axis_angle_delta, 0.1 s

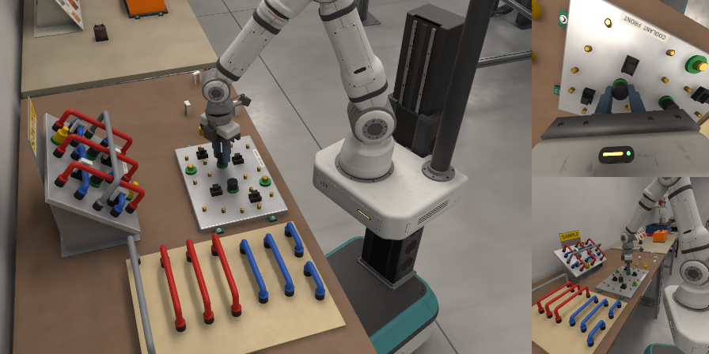R 378 -240 43, -1 0 -100, -11 99 0, 27. Base. Camera 1025 783 978, -47 -60 -64, -79 62 0

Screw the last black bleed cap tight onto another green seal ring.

position: 0.2 0.1 -0.2; rotation: 0.00 0.00 -1.00 21.5; gripper: 0.1
base: 0.0 0.0 0.0
